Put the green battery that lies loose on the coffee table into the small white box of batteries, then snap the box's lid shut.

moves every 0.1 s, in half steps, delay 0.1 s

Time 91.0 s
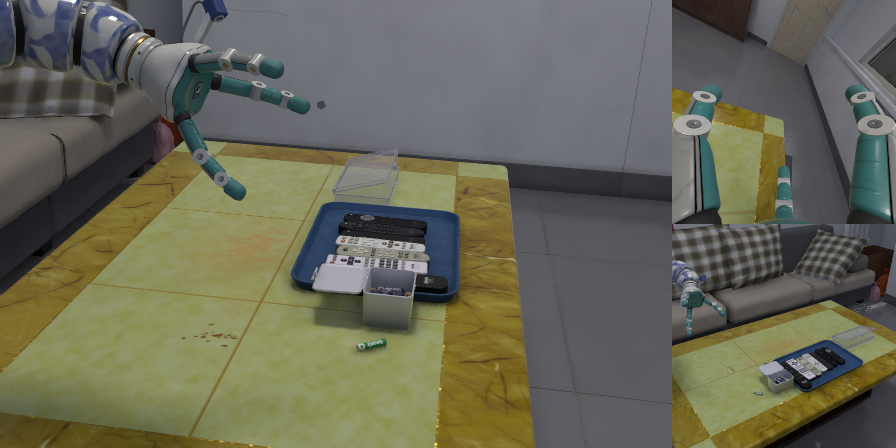C521 R487560476590530467465501406142t500418647i571541647m429541647e384547448

R498498498
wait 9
R498500500
R498508500e500512500
R496522499e500526500
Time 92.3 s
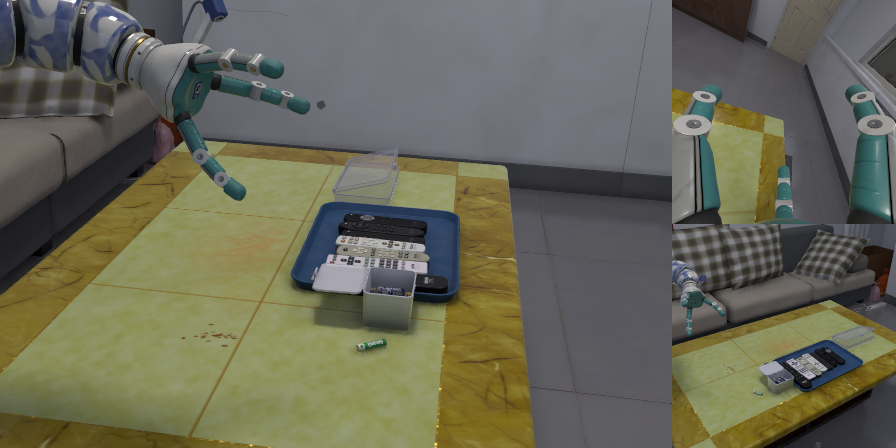C521 R487560477590530467465501406142t500418647i571541647m429541647e384547448

R496536497e498540500
R498548498e500548500
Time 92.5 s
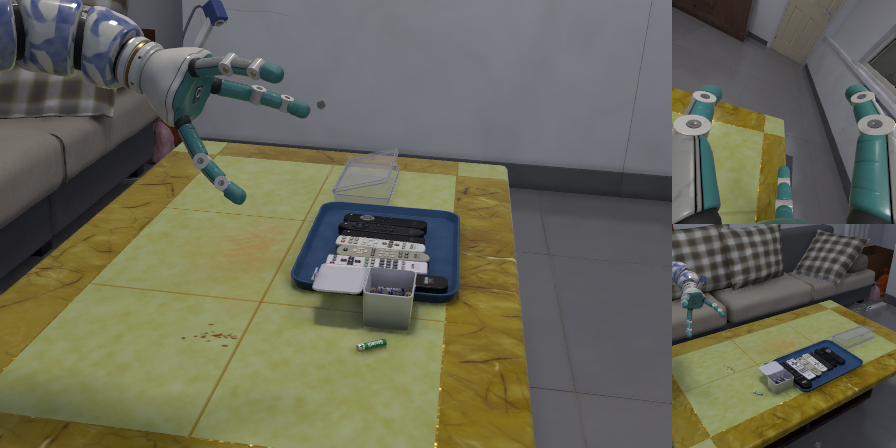C521 R487563477590530467465501406142t500418647i571541647m429541647e384551448

R498558498e500554498
R498558500e502554498
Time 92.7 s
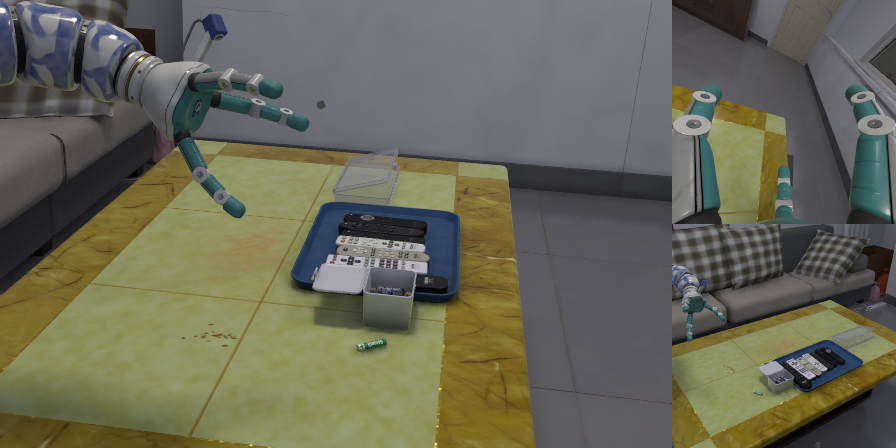C521 R487568476589530467465501406142t500418647i571541647m429541647e384556448

R498552500e500552498
R498548500e500550500
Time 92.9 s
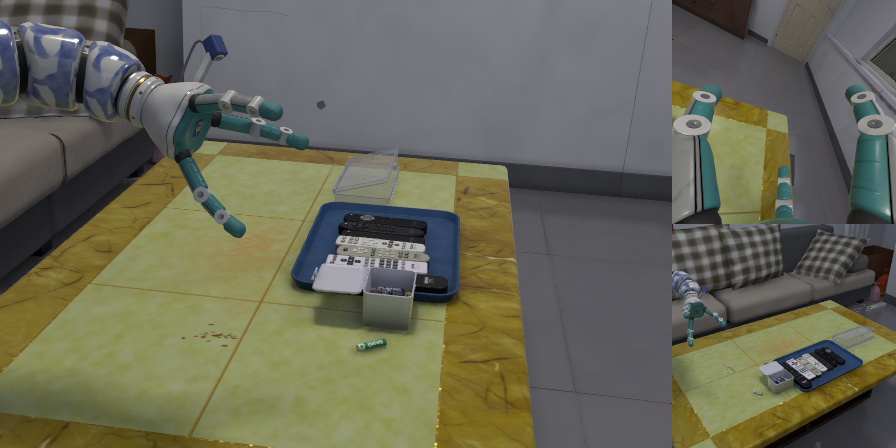C521 R487573477590530467465501406142t500418647i571541647m429541647e384561447

R498548498e498550500
R498548498e498550500
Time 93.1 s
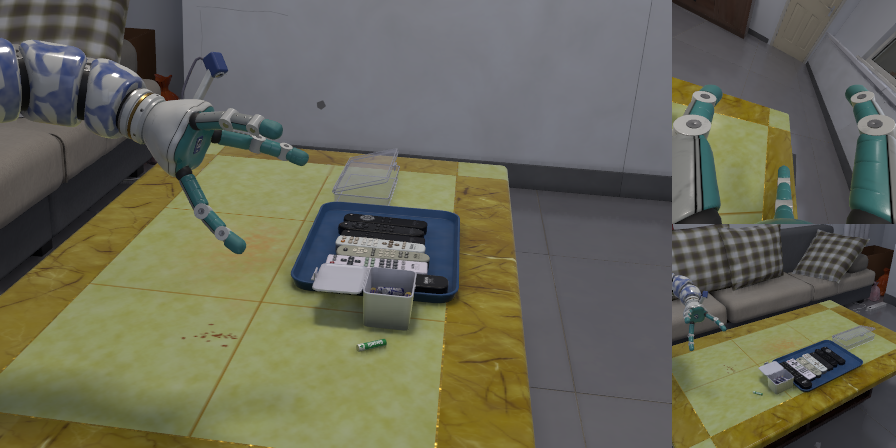C521 R487578477590530467465501406142t500418647i571541647m429541647e384565447

R498548498e500550500
R498548500e500550500
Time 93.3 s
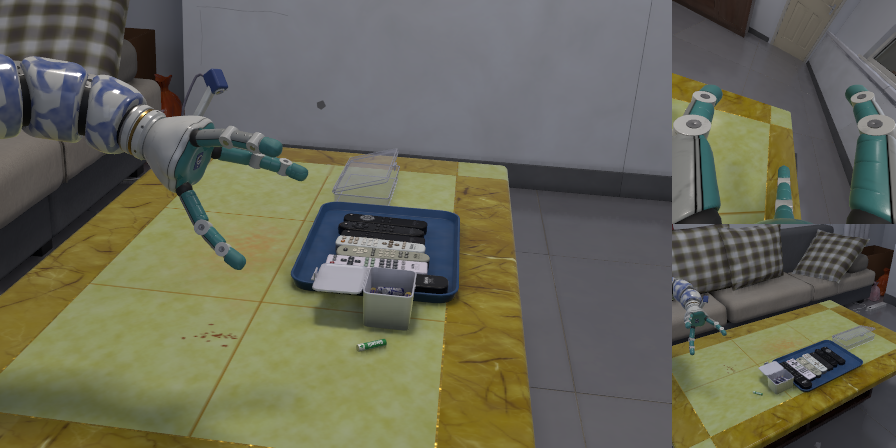C521 R487582476590530467465501406142t500418647i571541647m429541647e384570447

R498548500e500550500
R498546500e500550500
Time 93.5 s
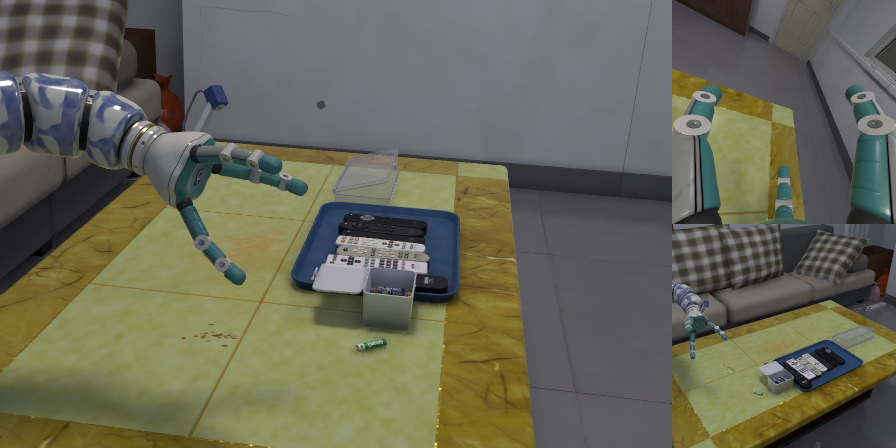C521 R487587477590530467465501406142t500418647i571541647m429541647e384575447

R498546498e500550500
R496548497e500550500
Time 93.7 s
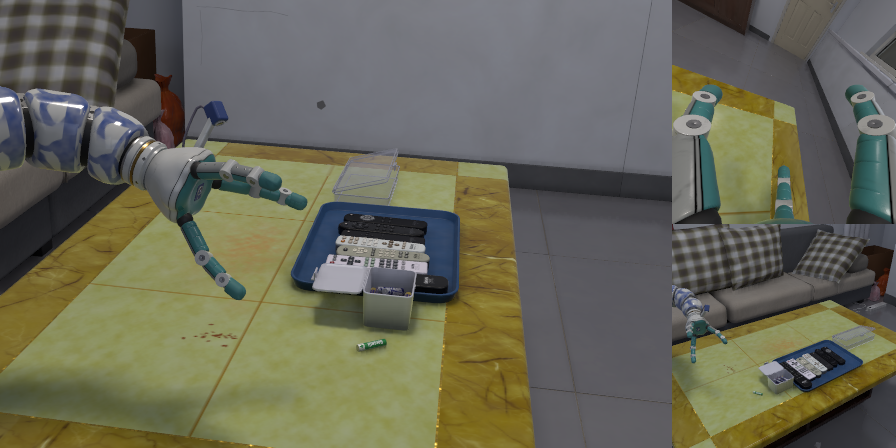C521 R487592477590530467465501406142t500418647i571541647m429541647e384579447

R496548499e498550500
R498546500e500550500
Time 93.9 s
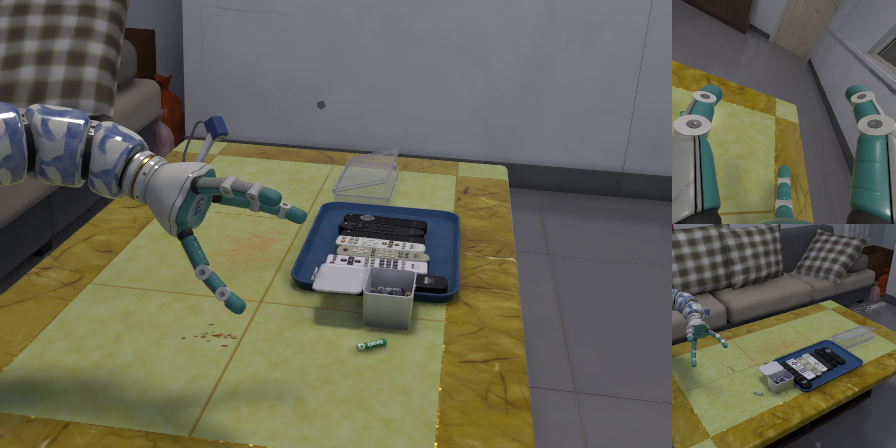C521 R487596476589530467465501406142t500418647i571541647m429541647e384584447

R498542500e500548502
R498534498e498544502
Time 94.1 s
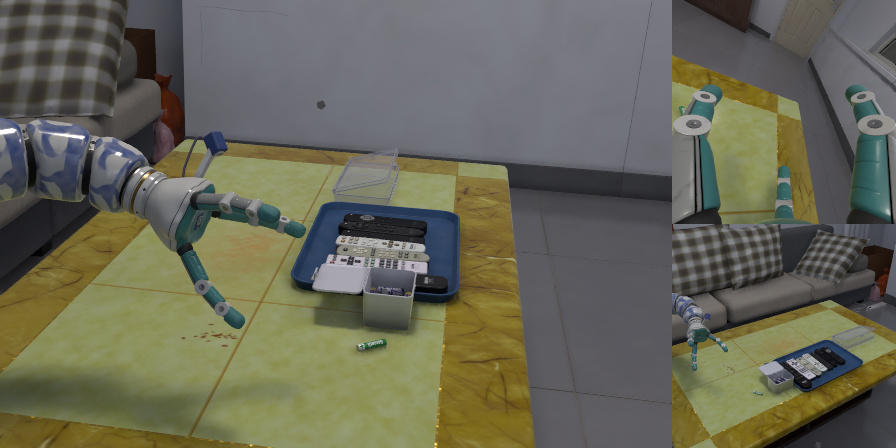C521 R487601477590530467465501406142t500418647i571541647m429541647e384588447

R498522498e498530502
hold
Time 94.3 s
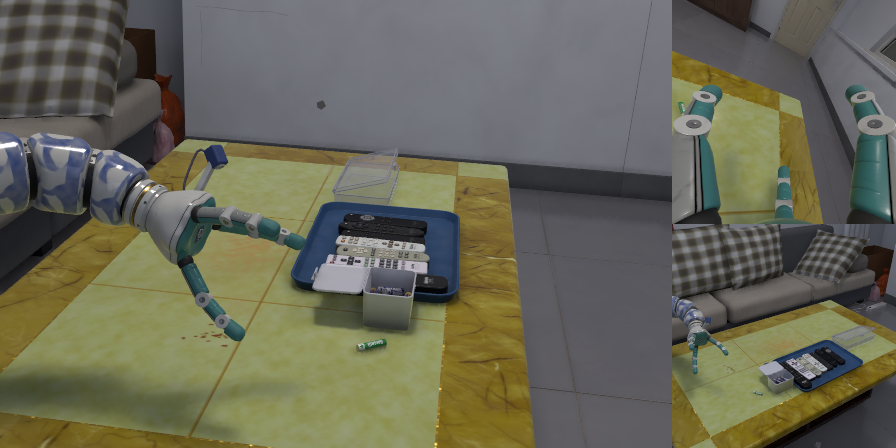C521 R487604477590530467465501406142t500418647i571541647m429541647e384592448

hold
hold
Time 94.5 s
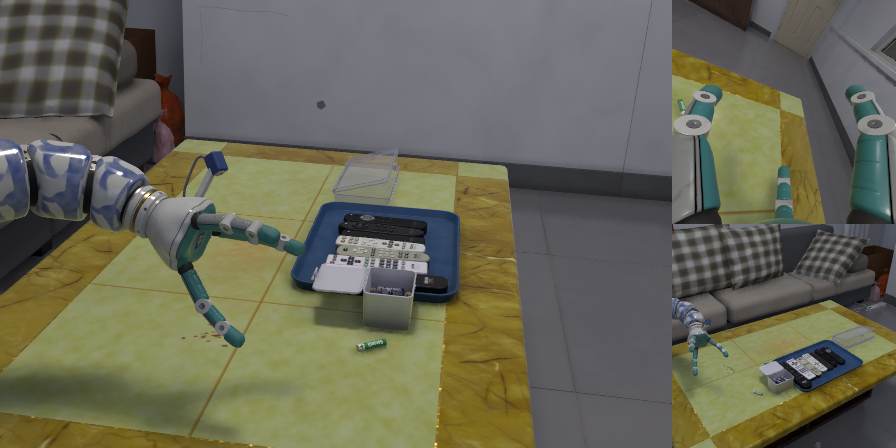C521 R487604476590530467465501406142t500418647i571541647m429541647e384592448

R505502505499494506500t500509500i492495500m508495500
R514504513498486512500t500512500i490494500m510494500
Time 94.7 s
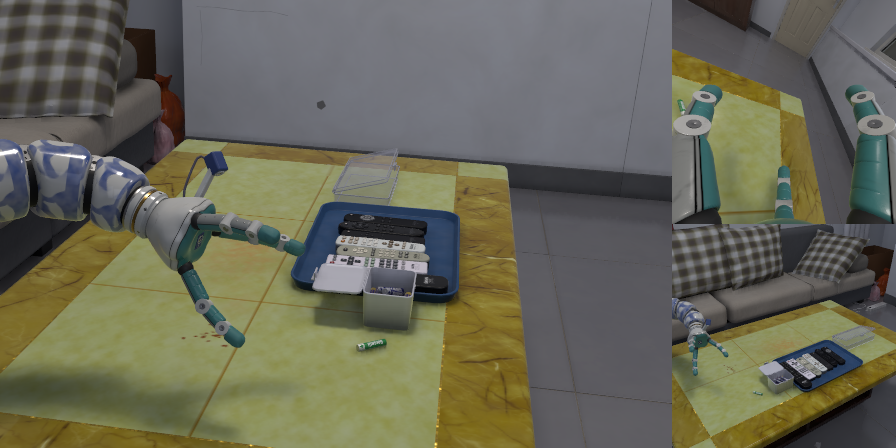C521 R487605477590531468466501406142t500420647i569540647m431540647e384592448

R522508521498476520500t500511500i490495500m510495500
R529510527497470526500t500508499i491495499m509495499
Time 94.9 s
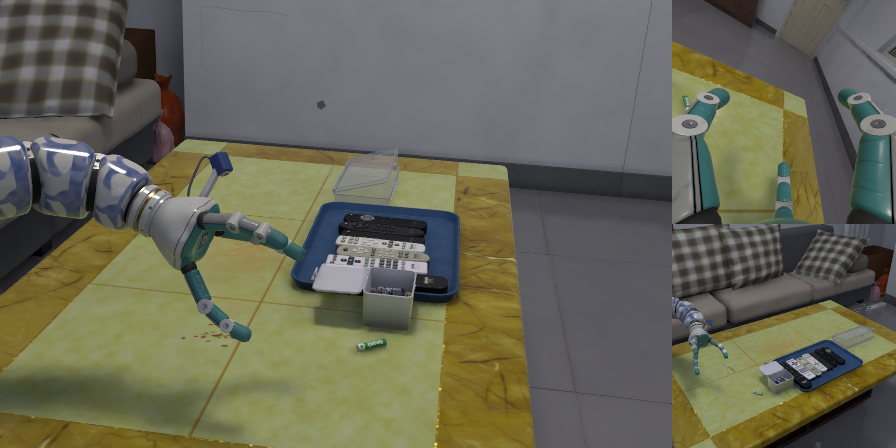C521 R489606479590535473472498404125t500429647i561535647m439535647e383589448

R533512529496468530500t500506500i491495500m509495500
R532512531496466530500t500505500i491494500m509494500
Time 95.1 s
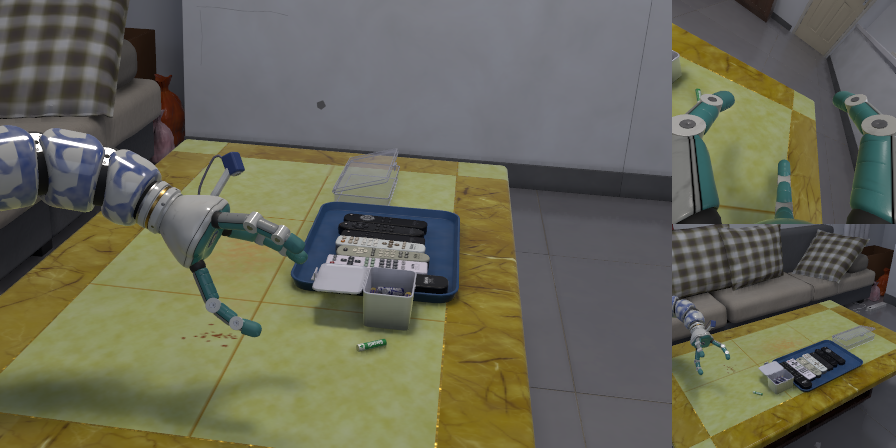C521 R492607482588544481481494402115t500433647i556532647m444532647e383585449

R534510532498466530500t500506500i490494500m510494500
R535510528498466530500t500507500i490494500m510494500e525444519
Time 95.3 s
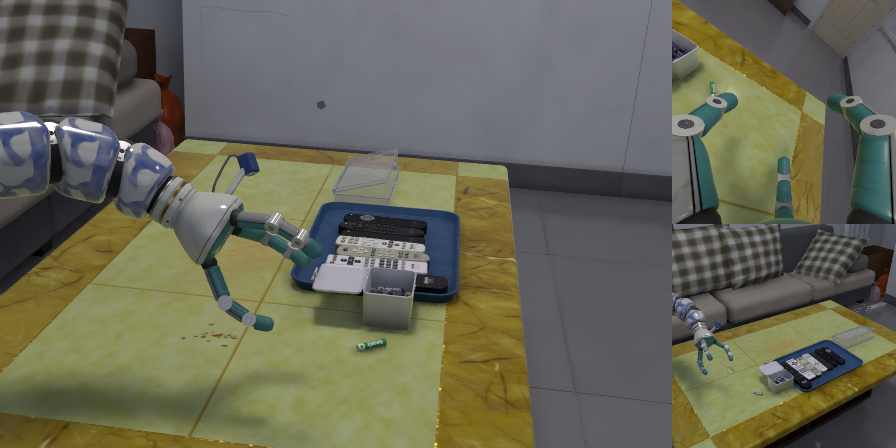C521 R495609485585552489493491401104t500436647i551529647m449529647e384579451

R535510528498466530500t500508500i490495500m510495500e539462516
R535510530496466528500t500508500i490494499m510494499e550476515
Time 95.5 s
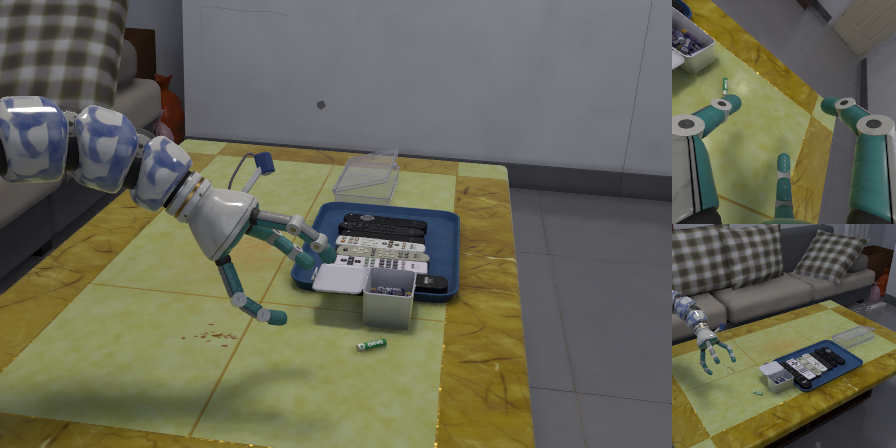C521 R499610488580560497504490401092t500441647i545526647m455526647e387575453

R534512532496466528500t500508500i490494495m510494495e557476518
R535512530496468530500t500508500i490494491m510494491e570482519
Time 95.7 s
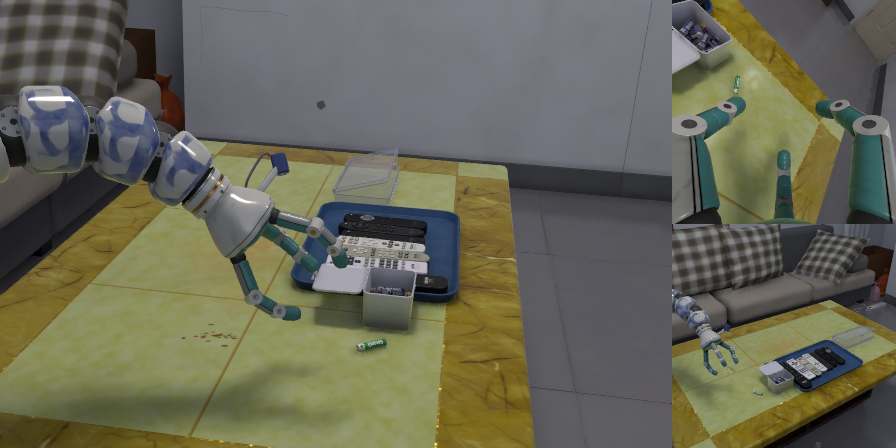C521 R502612491574567504515489402079t500446647i538522645m462522645e392574454

R534510532498468530500t500509500i489494487m512494487e577476522
R536510532498466530500t500511495i490494490m510494490e584468526
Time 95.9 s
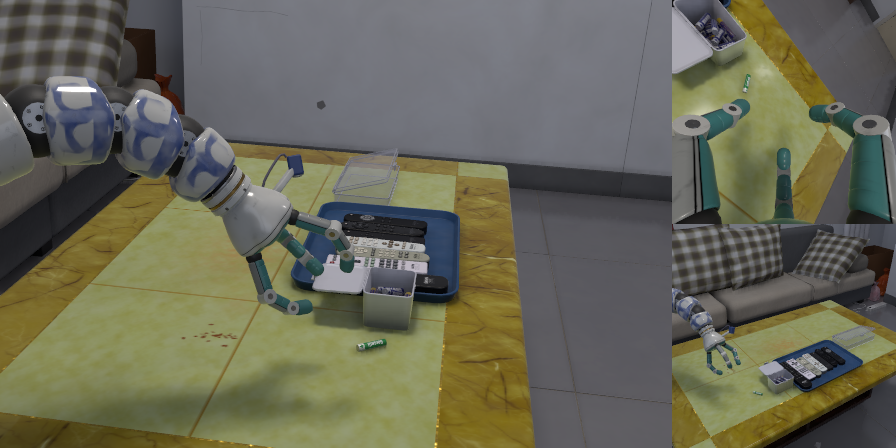C521 R505614494567573510526490404065t500451647i531518638m469518638e399572456

R536514532495466532500t500512491i491495494m508495494e590464527
R537518530495468532500t500511488i497498498m503498498e599470525
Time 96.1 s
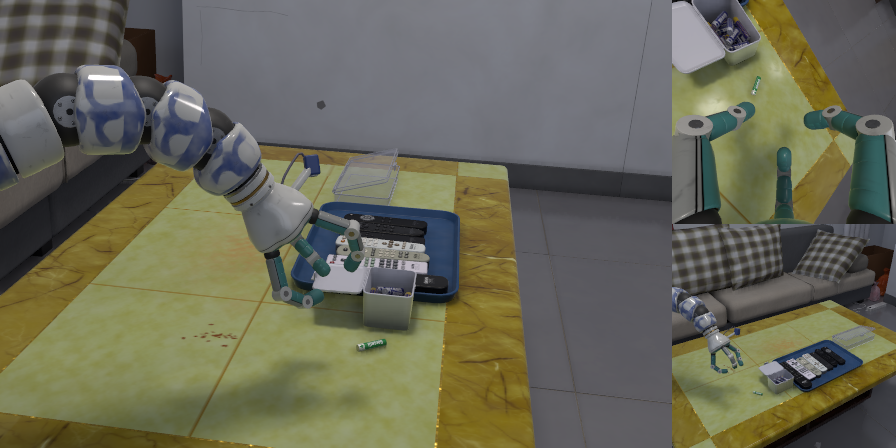C521 R508615497558580516536491407051t500459642i526515633m474515633e407569458

R537522530493470533500t500513490i497498499m503499499e610476521
R535528530493472535500t500510494m502499500
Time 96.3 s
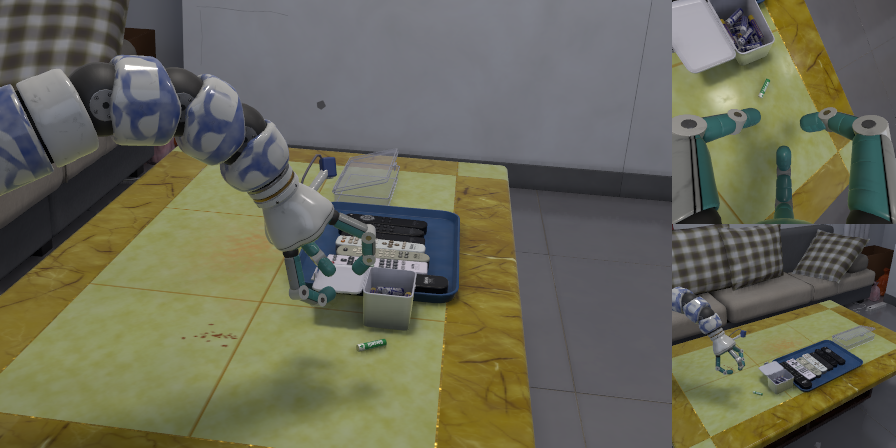C521 R511618500549585519546493411043t500467635i524514632m476514632e416567461

R536532532491472535500t500506500i497499499m503499499
R535540530488474536500t500501502i490495495m510494495
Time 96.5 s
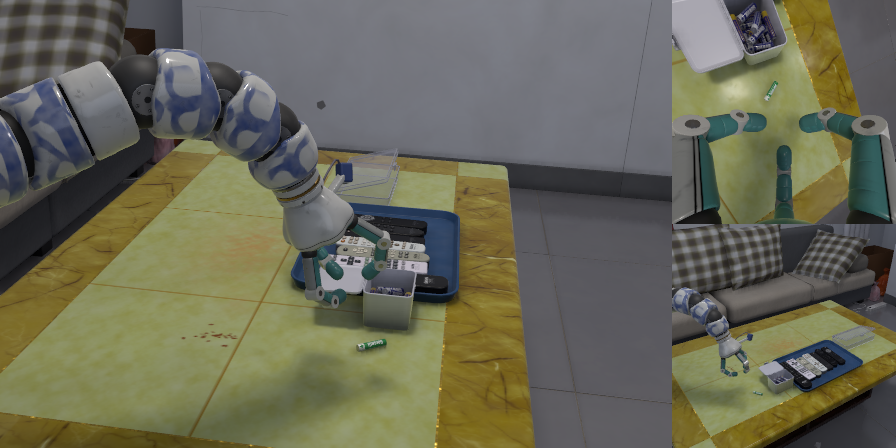C521 R514621504538590520554496416038t500472633i523513632m477513632e427565462

R529546527487478534500t500496501i500500501m500500501
R528544522487484532500t500499498m498501501
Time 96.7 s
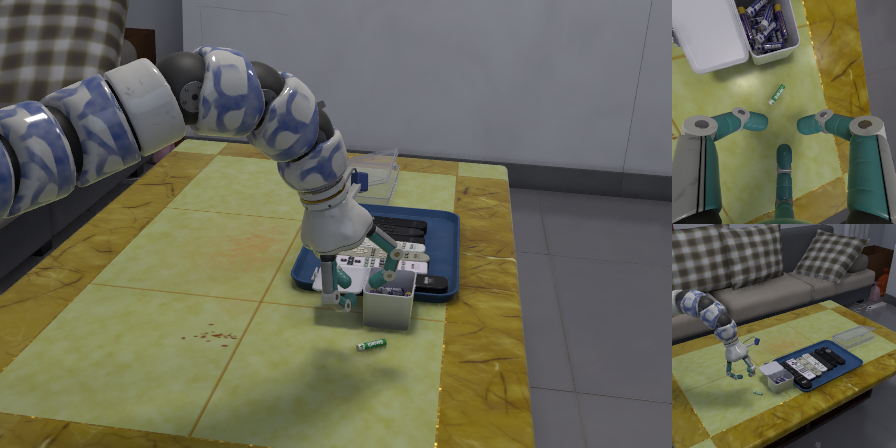C521 R517625507527595518560497420031t500471635i518511630m482510630e440564463

R521546517488488528500t500503498
R519544514489492524500
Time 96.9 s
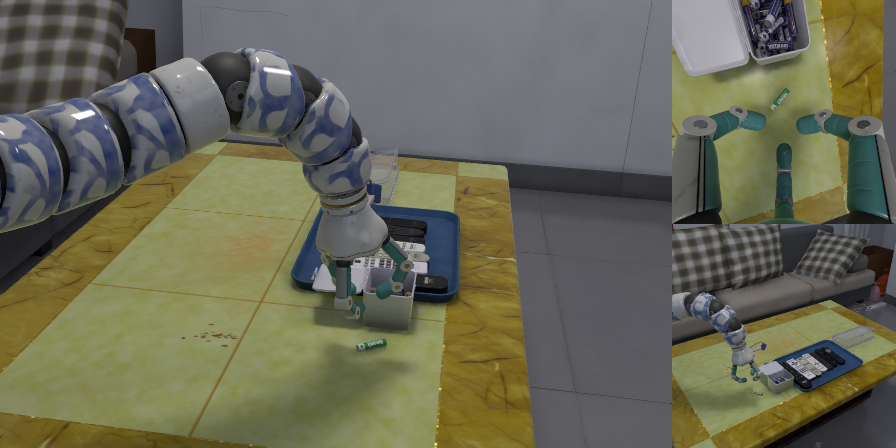C521 R519630509518597514564499423037t500471633i522512633m478513632e451563463

R514546509487494522500e604504491
R512546509486496519500e604500493
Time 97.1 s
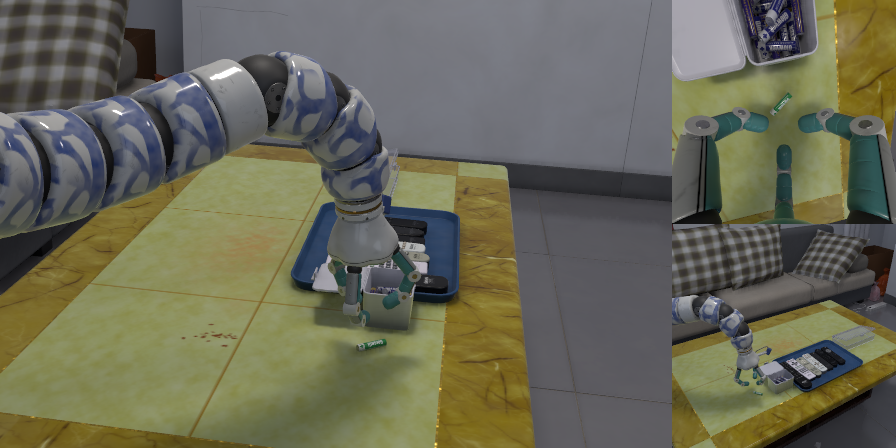C521 R520634510511599510565500424036t500474633i522513633m478513632e460563462

R511544506486498518500e597492494
R509538506489500514500e593480497
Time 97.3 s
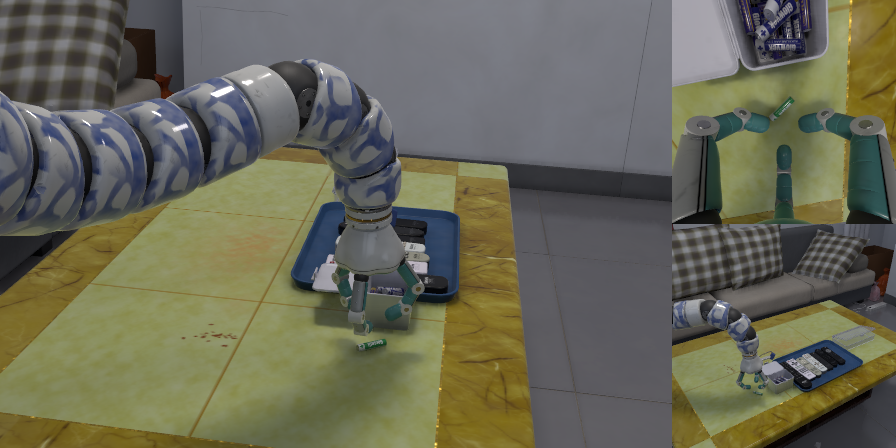C521 R522638511506600505566500425036t500474633i523513633m478513632e469562462

R506536501489502512500e580476497
R502522498494502509500
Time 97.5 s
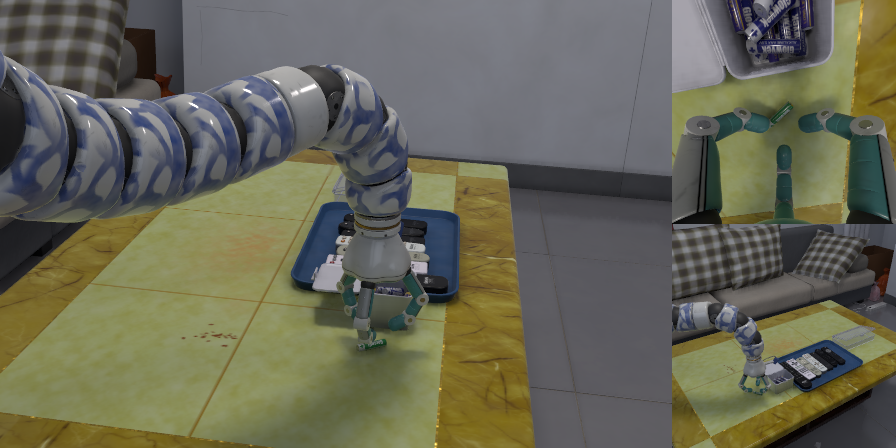C521 R522642511502600501566499425036t500474633i523513633m477513632e477560462

hold
R500500498
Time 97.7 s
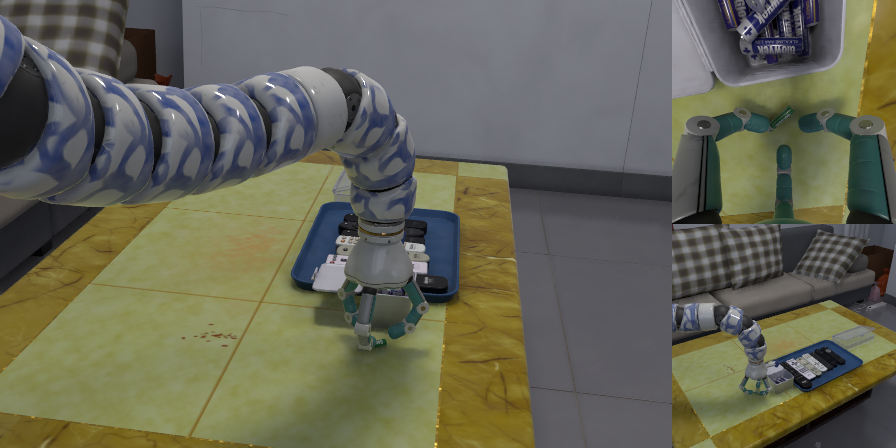C521 R522643511500600500566500425036t500474633i523513633m477513632e480559462

hold
hold
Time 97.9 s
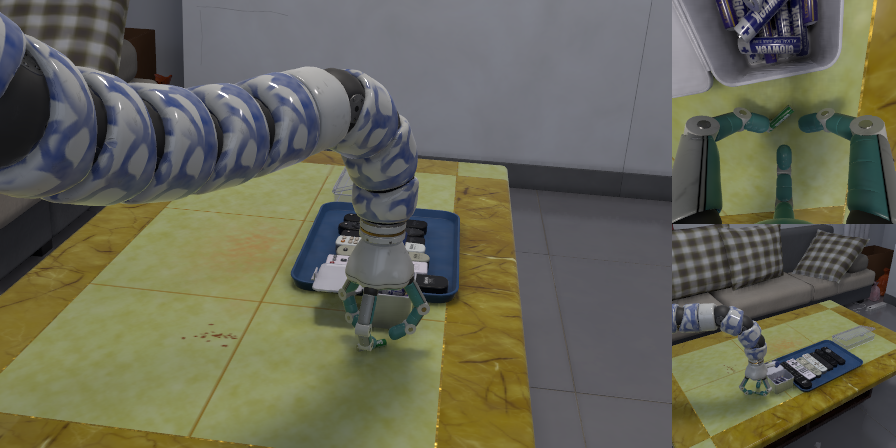C521 R522643511500600500566500425036t500474633i523513633m477513632e480559462

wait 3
R498496498
hold
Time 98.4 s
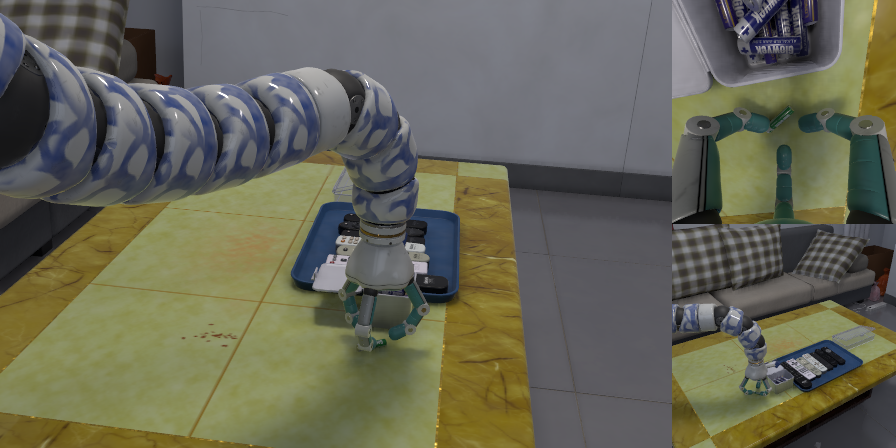C521 R522643511500600500566500425036t500474633i523513633m477513632e480559461

hold
hold
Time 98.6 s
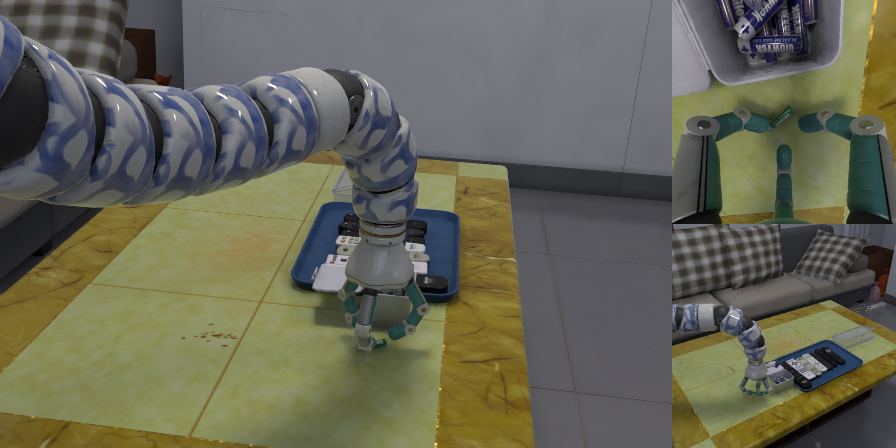C521 R522643511500600500566500425036t500474633i523513633m477513632e480559461

hold
R498502498
R496506497500502500500
R496508497
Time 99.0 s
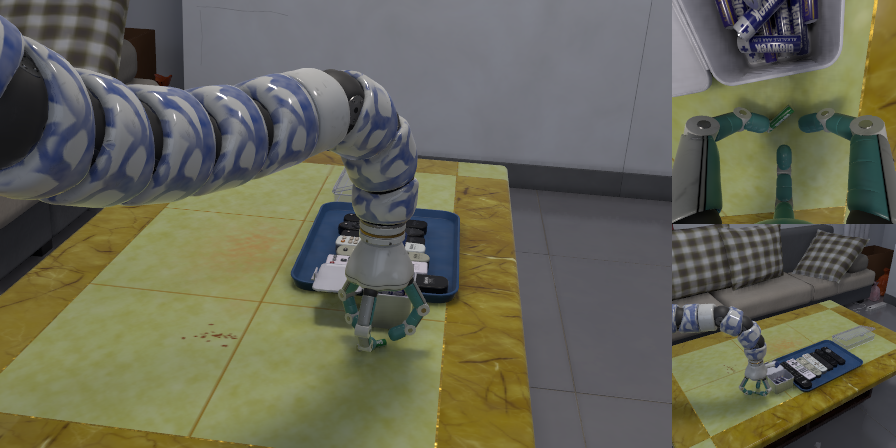C521 R522644511500600500565500424036t500474633i523513633m477513632e480559461

R496508497
R498508498
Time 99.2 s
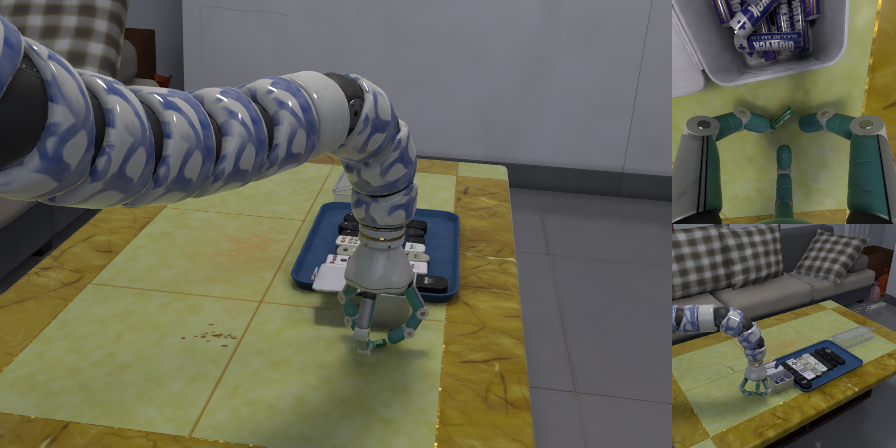C521 R522645511500600500565500424036t500474633i523513633m477513632e480560461

R498510498
R498510500
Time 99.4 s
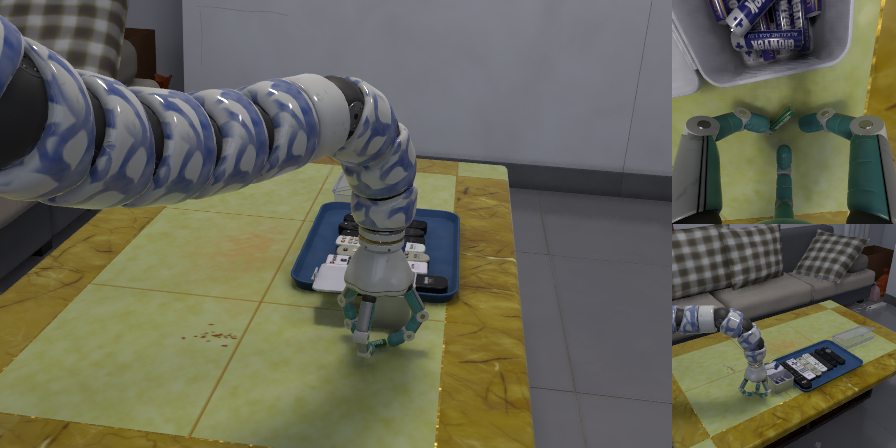C521 R522646511500600500565500424036t500474633i523513633m477513632e480560461

R496510499
R496510499
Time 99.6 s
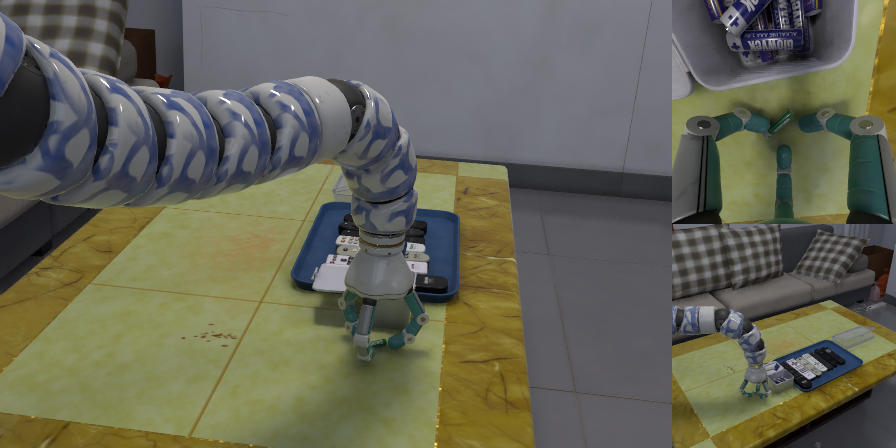C521 R522647511500600500565500424036t500474633i523513633m477513632e480560461

R496510497
R498510498
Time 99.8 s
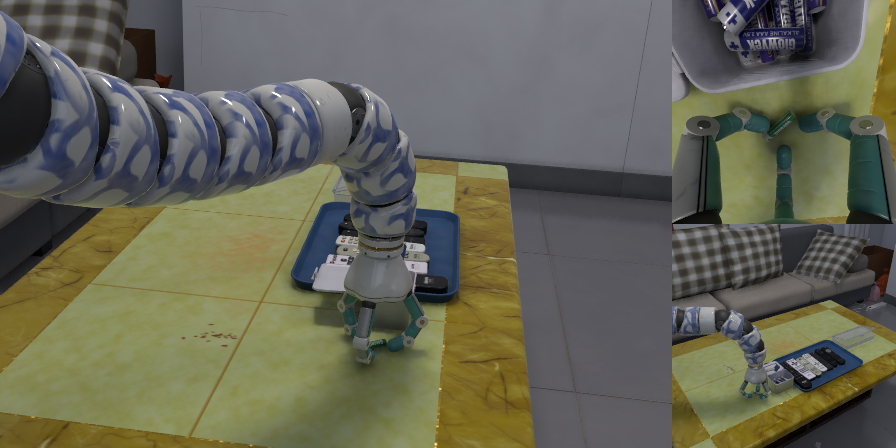C521 R522648511500600500565500424036t500474633i522513633m477513632e481561461

R498498500
hold
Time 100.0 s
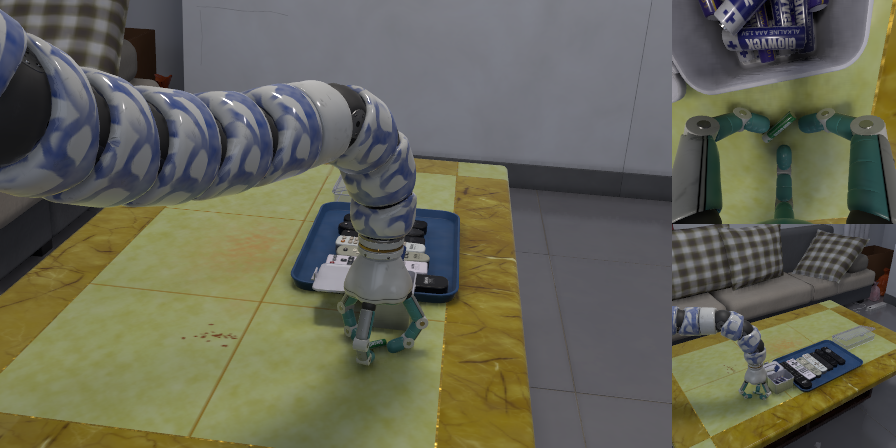C521 R522648511500600500565500424036t500474633i522513632m477513632e481561461

hold
Rt500499500
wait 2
Rt500503500i498499500m501499500
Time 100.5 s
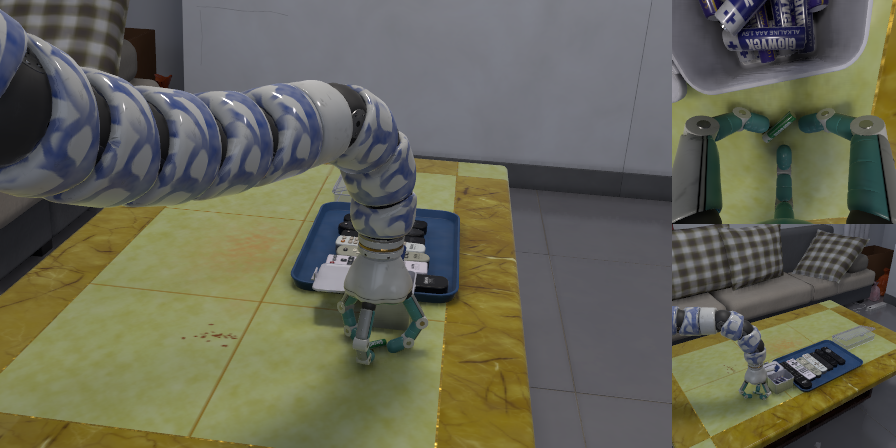C521 R522648511500600500565500424036t500474633i522513633m477513632e481561461

Rt500505500i496498500m504498500
Rt500505500
R498496498t500504500i496498500m504498500
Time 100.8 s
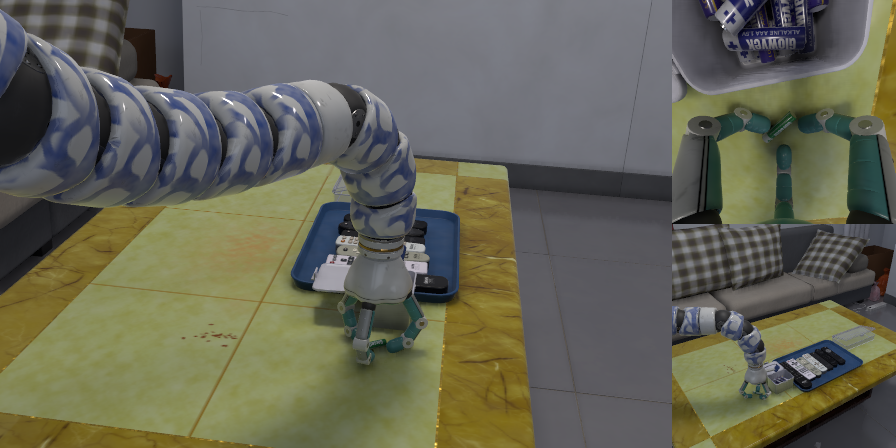C521 R522648511500600500565500424031t500477633i520512632m479512632e481561461

R498498498t500503500i496498500m504498500
Rt500503500i496497500m504498500
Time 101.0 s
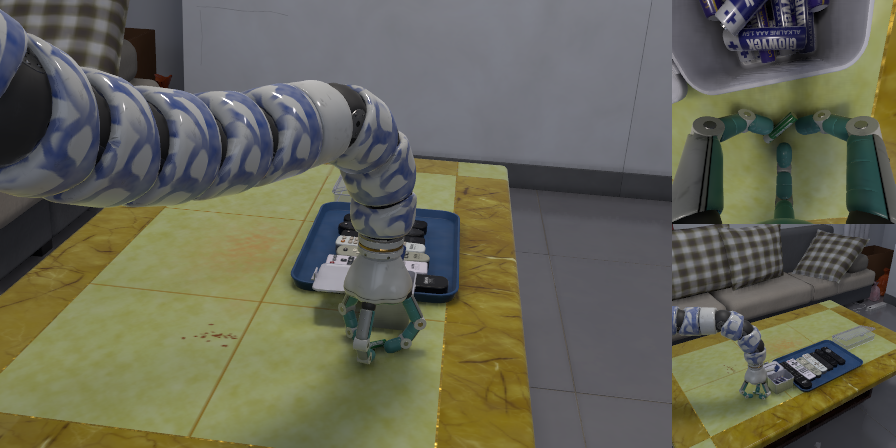C521 R522648511500600500565500424027t500479633i518511632m481511632e481561461

Rt500503500i496497500m504498500
Rt500503500i496497500m504497500
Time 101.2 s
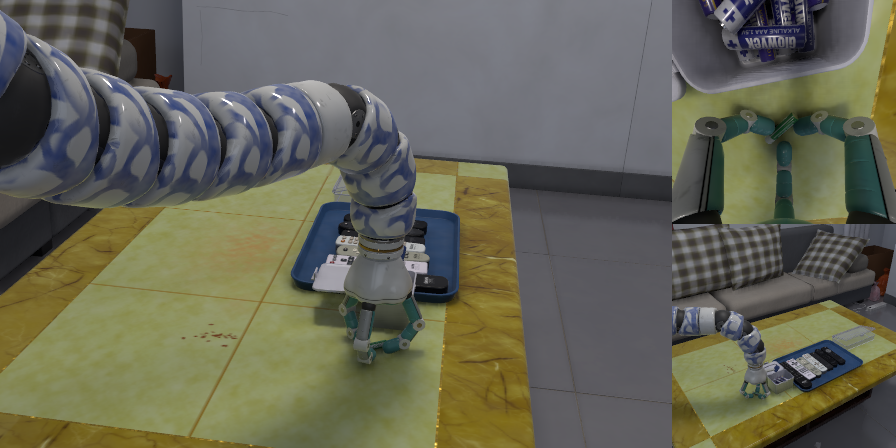C521 R522648511500600500565500424022t500481633i516509632m484510632e481561461

R498500500t500504500i496498500m504497500
Rt500504500i496498500m504497500
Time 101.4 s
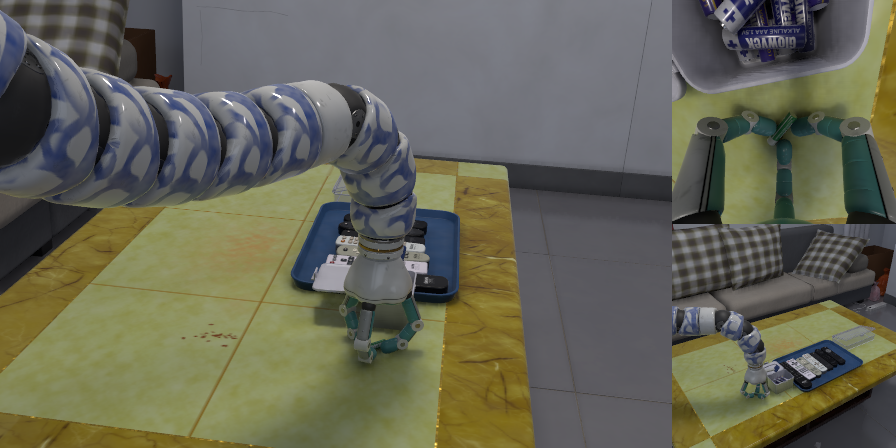C521 R522648511500600500565500424017t500483633i514508632m486508632e481561461

Rt500499500i496498500m504498500
Ri501500500m504497500
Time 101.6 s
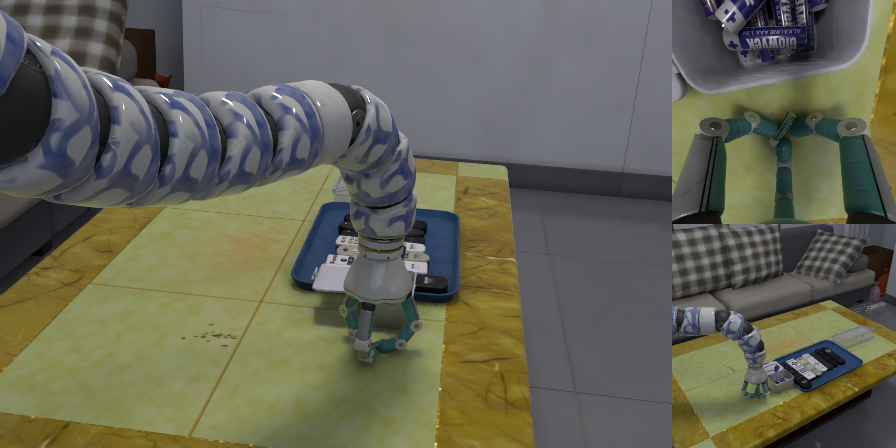C521 R522648511500600500565500424014t500484633i512507633m488507633e481561461

Rm504497500
Rm504497500
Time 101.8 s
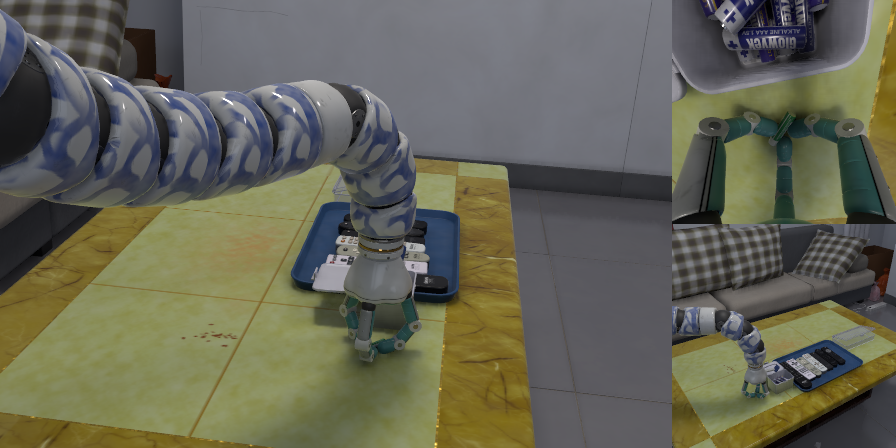C521 R522648511500600500565500424013t500482632i511507632m490506633e481561461

R498498500m504497500
Rt500501500i499500500m500499500
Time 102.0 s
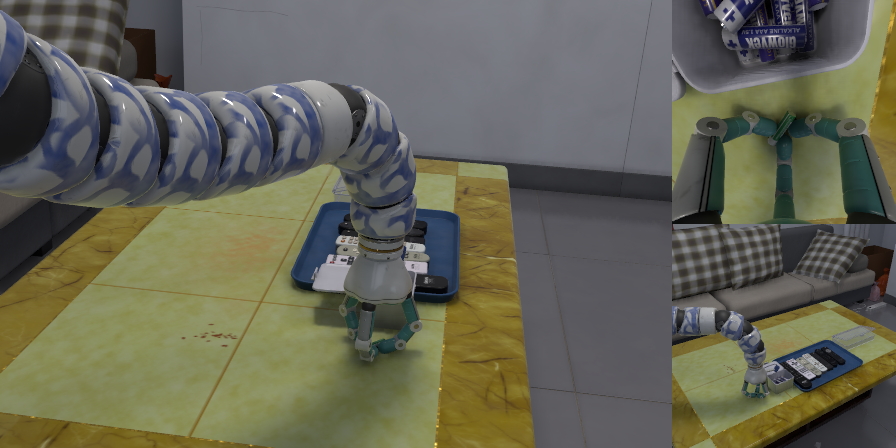C521 R522648511500600500565500424013t500482632i513507632m492505633e481561461

Rt500504499i496498498m502498498
Rt500506497i493496496m504497496
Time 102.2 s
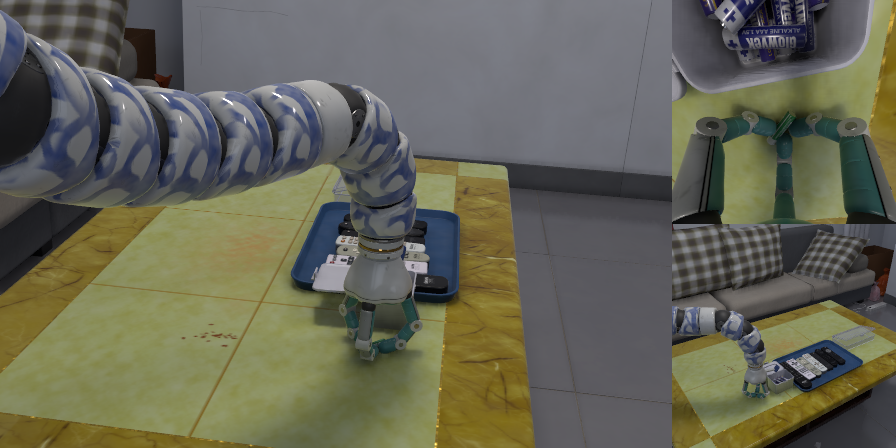C521 R522648511500600500565500424012t500482633i512507632m492505633e481561461

Rt500506497i493496496m505496495
Ri496497497
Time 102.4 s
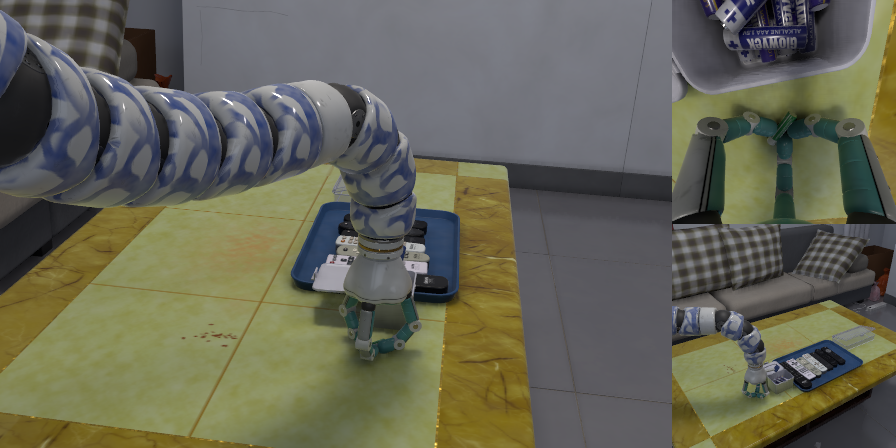C521 R522648511500600500565500424008t500483632i509506631m494505631e481561461

Rt500506497i496496497m505495496
R498492498
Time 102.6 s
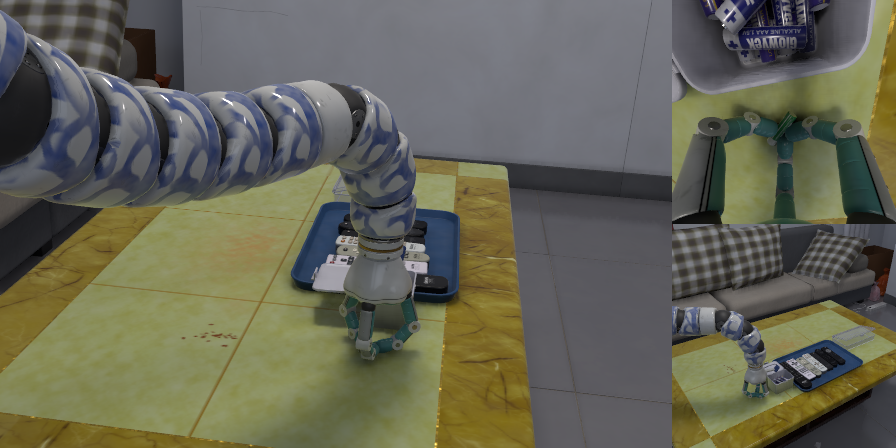C521 R522648511500600500565500424007t500484632i508506630m494505631e481561461

R498486498
R498478500
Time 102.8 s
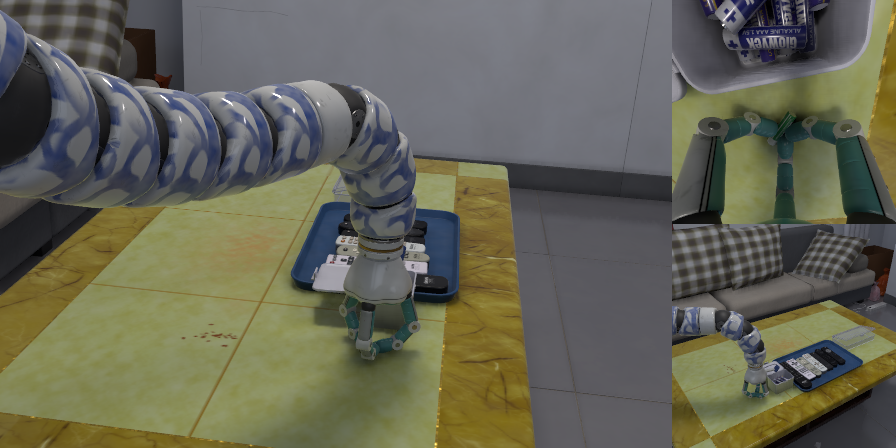C521 R522648511500600500565500424007t500484632i508506630m494505631e480561461

R498470500
R501454506506502493500e476486497
